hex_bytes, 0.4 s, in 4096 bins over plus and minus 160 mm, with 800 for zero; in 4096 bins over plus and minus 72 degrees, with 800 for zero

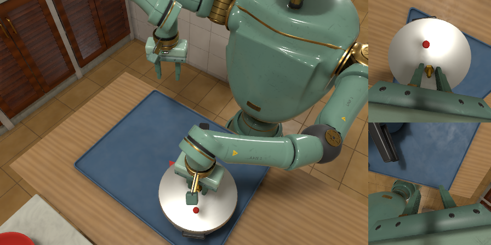R -46 587 616, 0 100 0, -99 0 12, 46. L 40 684 291, 1 100 0, -89 1 45, 30. Base. Camera 846, 0 80 59, 100 0 0

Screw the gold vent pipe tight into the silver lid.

8008008008008008009428017FF8027FA7FF271BB1800800800
